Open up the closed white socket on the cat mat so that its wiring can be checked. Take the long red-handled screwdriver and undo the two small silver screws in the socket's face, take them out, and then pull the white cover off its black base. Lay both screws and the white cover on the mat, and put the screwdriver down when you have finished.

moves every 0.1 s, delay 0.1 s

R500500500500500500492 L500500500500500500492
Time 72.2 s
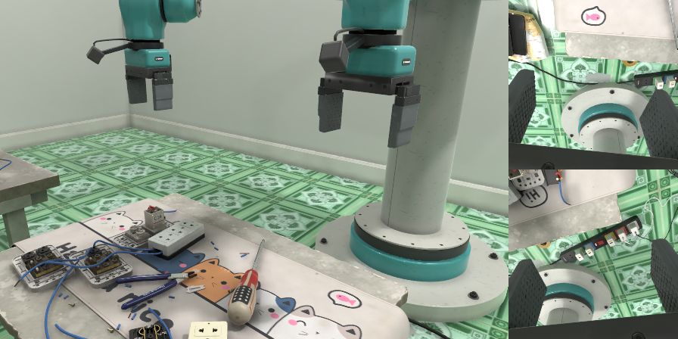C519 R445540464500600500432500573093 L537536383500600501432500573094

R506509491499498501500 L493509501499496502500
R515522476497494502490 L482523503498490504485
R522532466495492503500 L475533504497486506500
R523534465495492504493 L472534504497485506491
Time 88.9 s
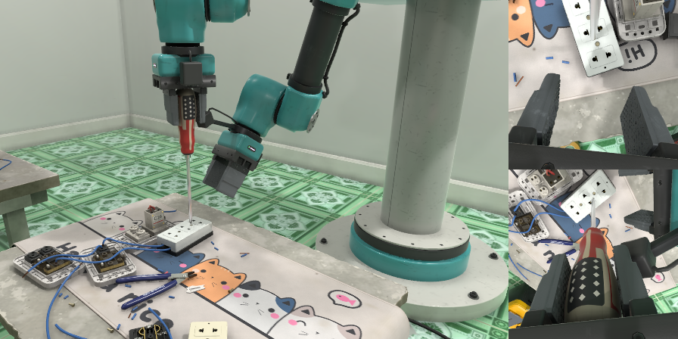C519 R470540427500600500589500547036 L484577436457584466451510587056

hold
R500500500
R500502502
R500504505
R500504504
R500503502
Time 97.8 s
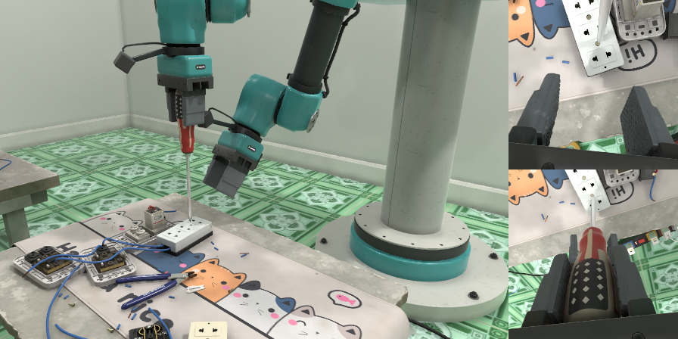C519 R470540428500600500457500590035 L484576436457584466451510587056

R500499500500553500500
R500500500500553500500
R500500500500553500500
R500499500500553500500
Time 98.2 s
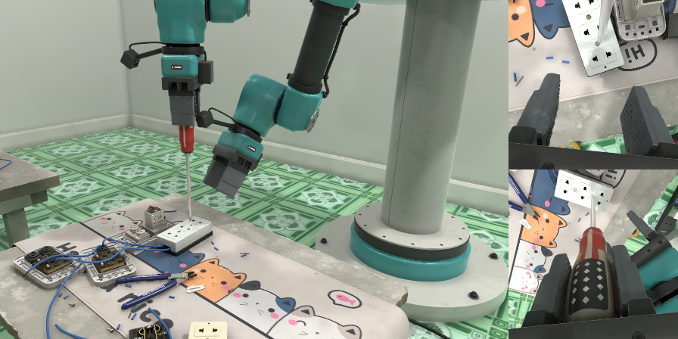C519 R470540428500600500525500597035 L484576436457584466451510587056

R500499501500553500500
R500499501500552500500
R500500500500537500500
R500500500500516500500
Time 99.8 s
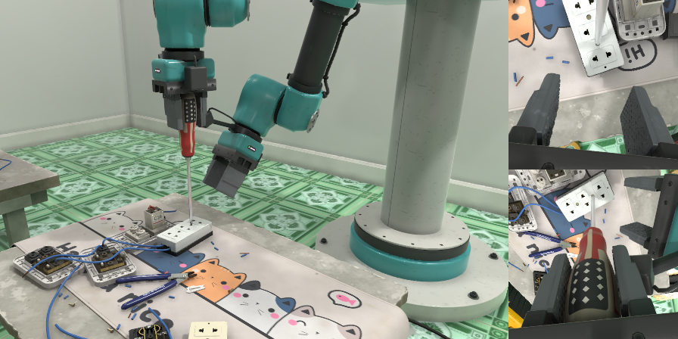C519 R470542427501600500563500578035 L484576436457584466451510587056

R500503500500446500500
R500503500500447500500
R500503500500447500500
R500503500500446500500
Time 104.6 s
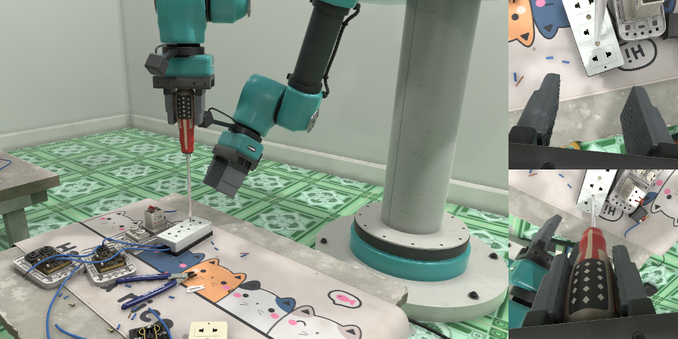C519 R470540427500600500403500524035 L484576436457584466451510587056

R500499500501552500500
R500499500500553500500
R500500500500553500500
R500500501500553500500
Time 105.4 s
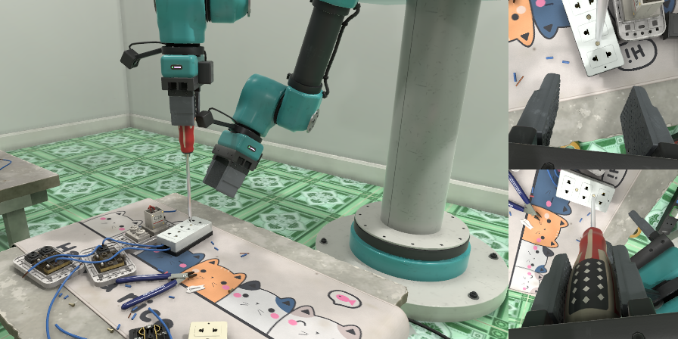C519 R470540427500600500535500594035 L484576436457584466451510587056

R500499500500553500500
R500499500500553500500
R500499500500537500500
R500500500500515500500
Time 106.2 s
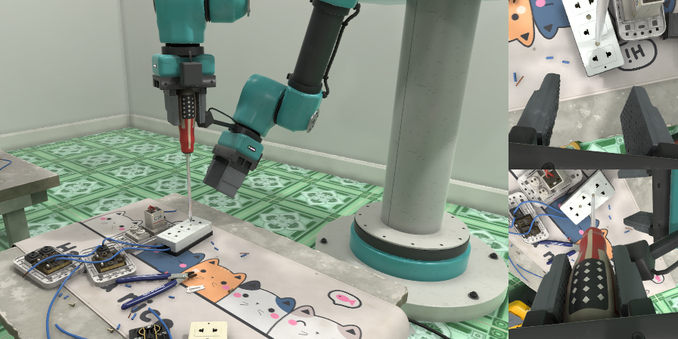C519 R470541427500600500589500546035 L484576436457584466451510587056

R501506501
R501505501500496500500
R500503501500478500500
R500503501500459500500
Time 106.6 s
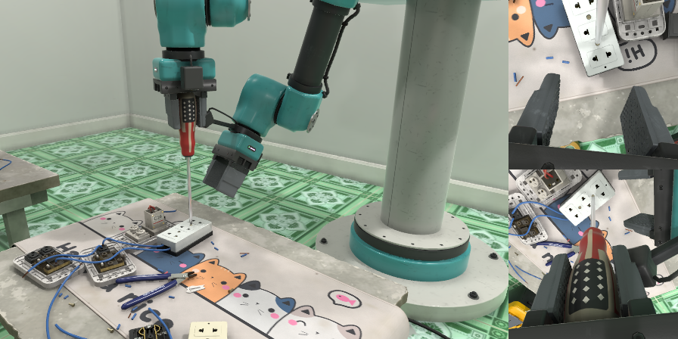C519 R470542427500600500586500552035 L484576436457584466451510587056

R500503501500449500500
R500503500500447500500
R500503500500447500500
R500503500500446500500
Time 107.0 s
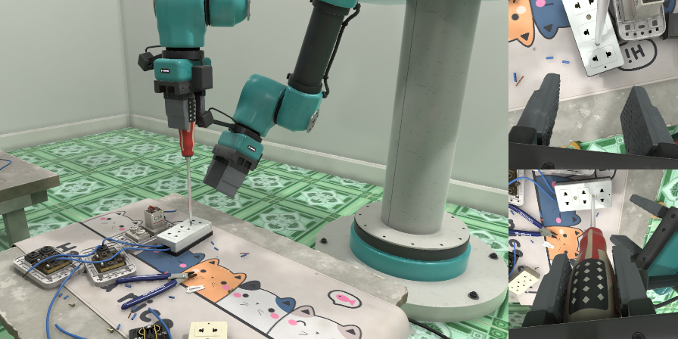C519 R470542427500600500528500596035 L484576436457584466451510587056

R500503500500446500500
R501503500500446500500
R501503501500446500500
R500503501499446500500
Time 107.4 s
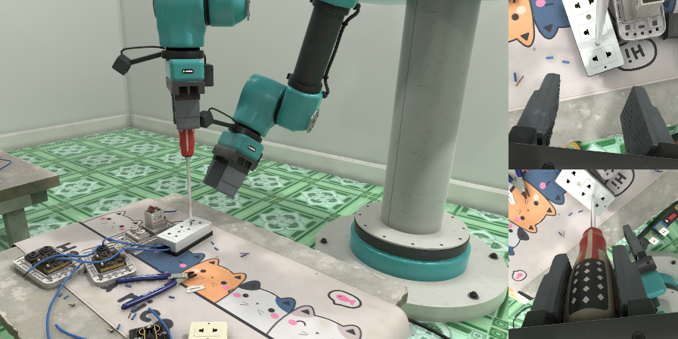C519 R470542427500600500451500587035 L484576436457584466451510587056

R500503501499447500500
R500504500500446500500
R500504500500447500500
R501504500500447500500
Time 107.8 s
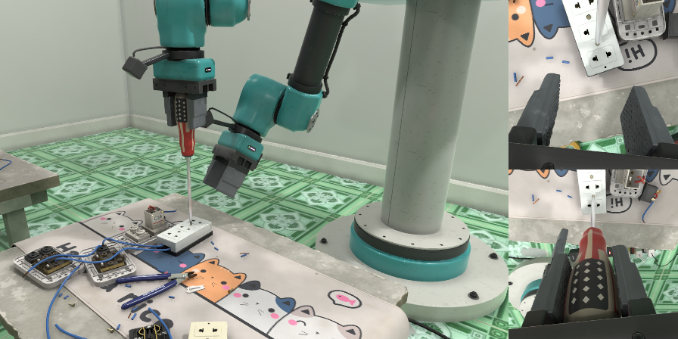C519 R470542427500600500403500526035 L484576436457584466451510587056

R501504500500447500500
R501504500500446500500
R500504501500446500500
R500504501500446500500
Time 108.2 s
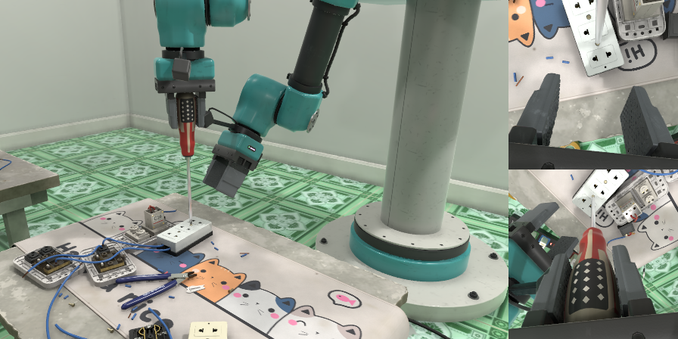C519 R470542427500600500414500450035 L484576436457584466451510587056

R500504501500446500500
R501504501500446500500
R501504501500447500500
R500504501500446500500
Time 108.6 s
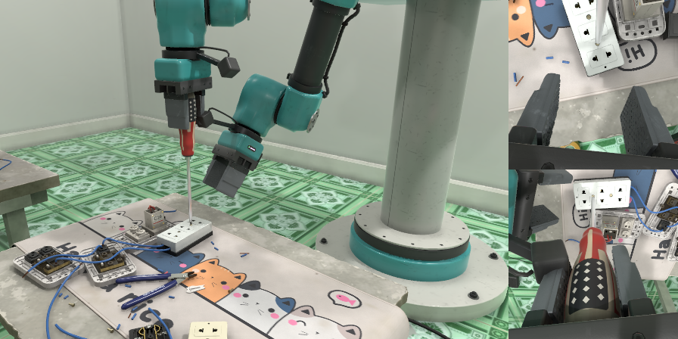C519 R470542427500600500486500401035 L484576436457584466451510587056

R500504501500447500500
R500504500500447500500
R501504500500446500500
R501504501500446500500
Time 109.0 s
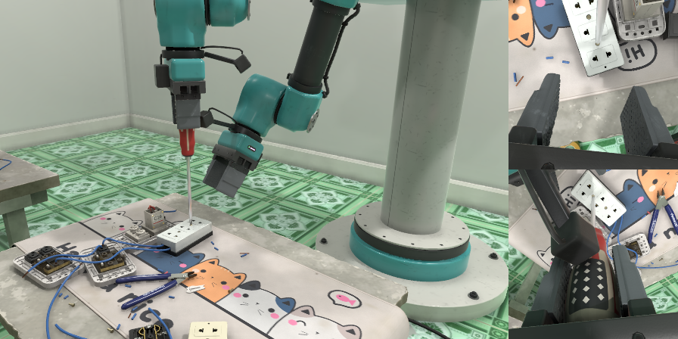C519 R470542427500600500560500420035 L484576436457584466451510587056

R501504501500447500500
R500504501500462500500
R500504501500483500500
hold
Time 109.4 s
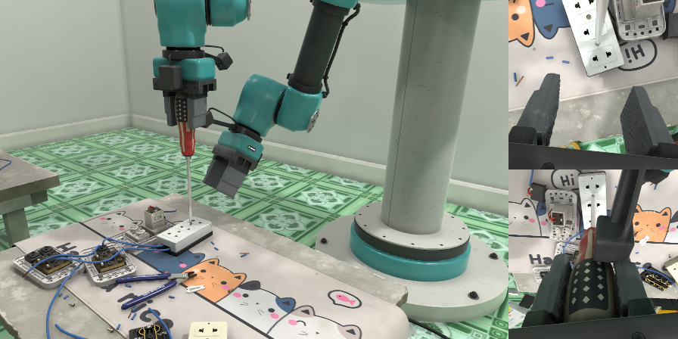C519 R470542427500600500593500462035 L484576436457584466451510587056

hold
R500502500
R500499500
R500497500
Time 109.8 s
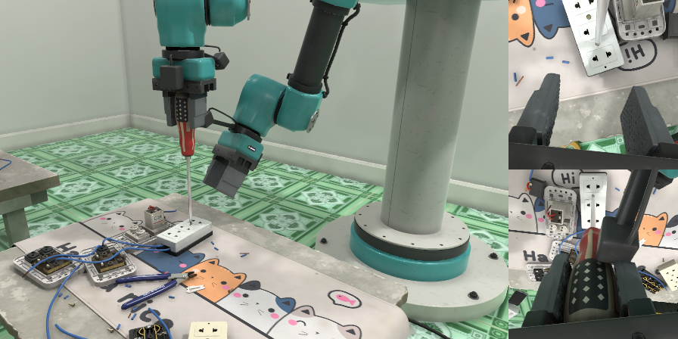C519 R470542427500600500593500462035 L484576436457584466451510587056

R500495500500503500500
R500496499500522500500
R500498499500542500500
R500499500500551500500
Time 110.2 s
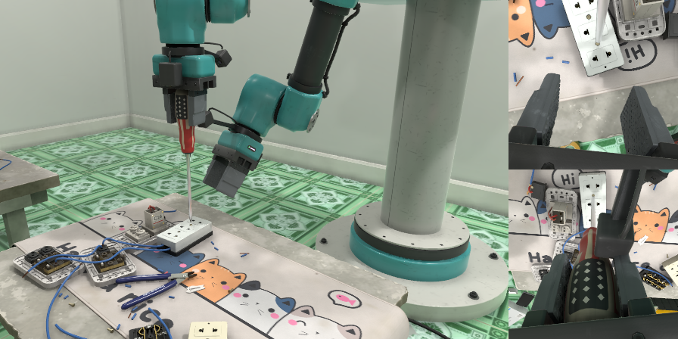C519 R470540427500600500576500435035 L484576436457584466451510587056

R500499500500552500500
R500500500500553500500
R500500500500553500500
R500499500501552500500
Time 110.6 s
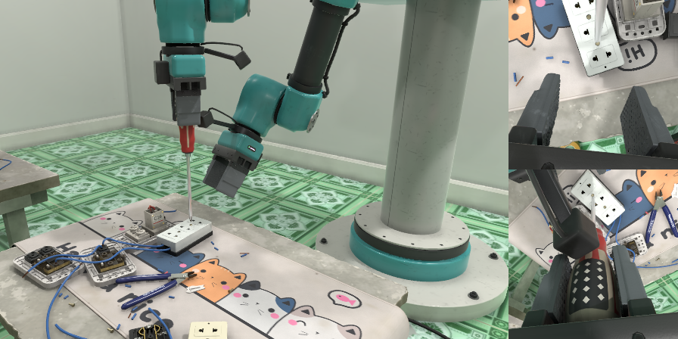C519 R470540427500600500508500400035 L484576436457584466451510587056

R500499500501553500500
R500500500500552500500
R500500500500553500500
R500499500500553500500
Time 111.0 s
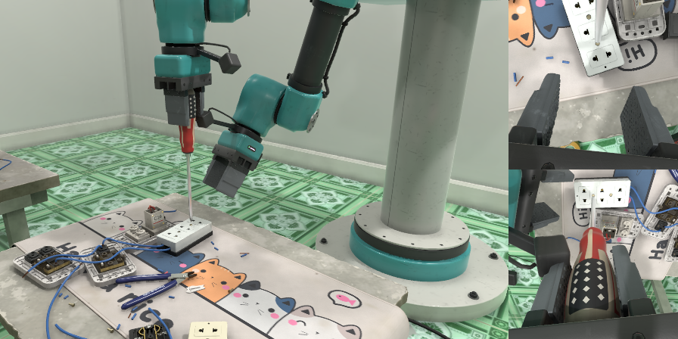C519 R470540427500600500442500418034 L484576436457584466451510587056

R500499500500553500500
R500500500500553500500
R500500500500553500500
R500499500500553500500
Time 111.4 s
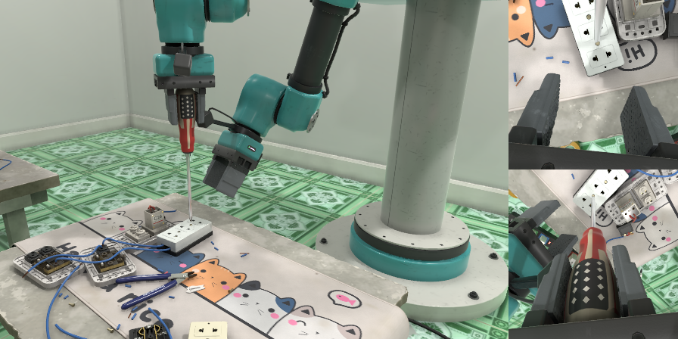C519 R470540427500600500401500484034 L484576436457584466451510587056

R500499500500552500500
R500499500501553500500
R500500500501553500500
R500500500500553500500
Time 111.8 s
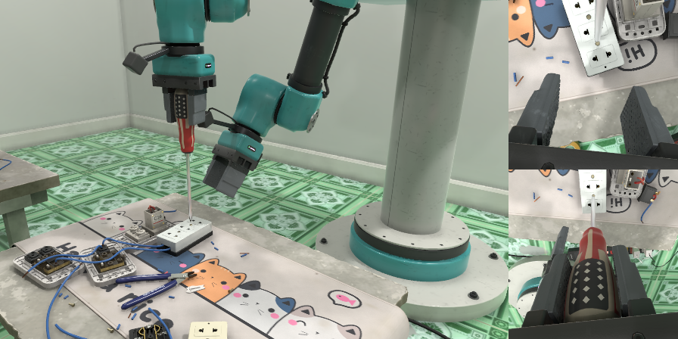C519 R470540427500600500420500559034 L484576436457584466451510587056

R500500500500552500500
R500499500500552500500
R500499500500553500500
R500499501500553500500
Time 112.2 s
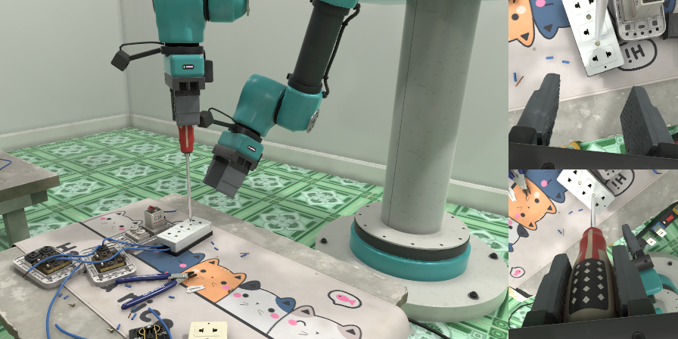C519 R470540427500600500495500600034 L484576436457584466451510587056

R500500500500553500500
R500500500500553500500
R500500500500553500500
R500499500500552500500
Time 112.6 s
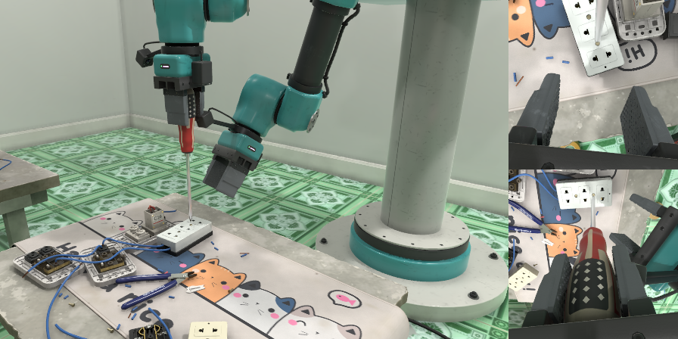C519 R470540427500600500568500573034 L484576436457584466451510587056

R500499500501537500500
R500499500501516500500
hold
hold
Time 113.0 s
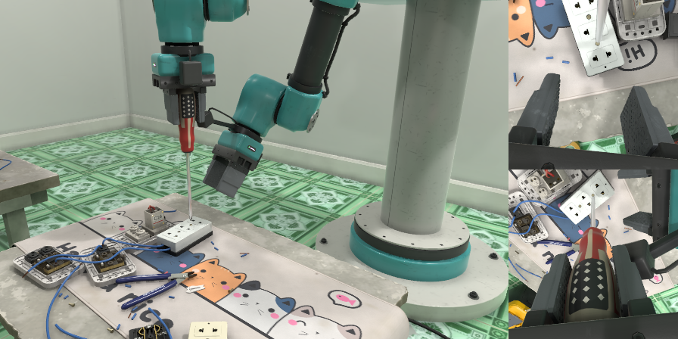C519 R470540427500600500589499546035 L484576436457584466451510587056

R500503500
R500506500
R501506500
R501505500499497501500
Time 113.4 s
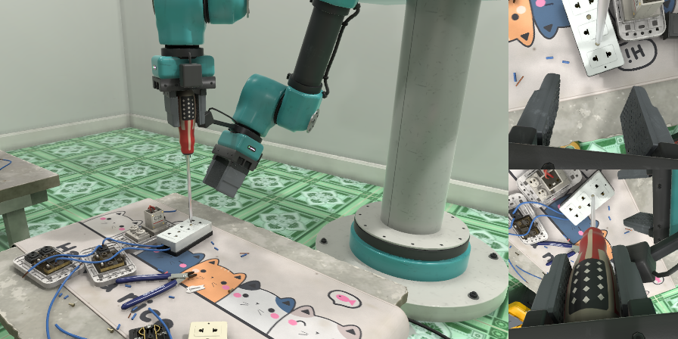C519 R470542427500600500588499547035 L484576436457584466451510587056

R500504501499479500500
R500503501500458500500
R500503501500449500500
R500504501500447500500
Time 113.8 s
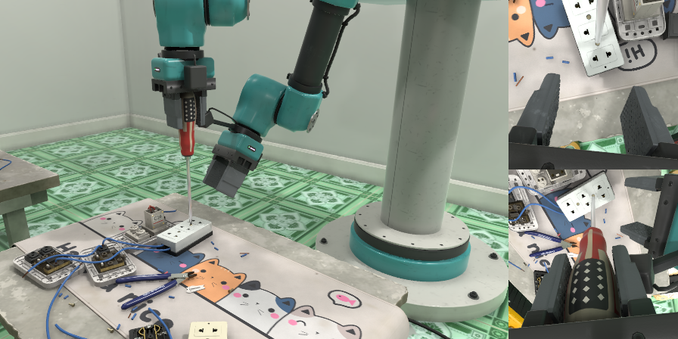C519 R470542427500600500563500578035 L484576436457584466451510587056

R500504501500446500500
R500504500500446500500
R500504500500446500500
R500504500500446501500
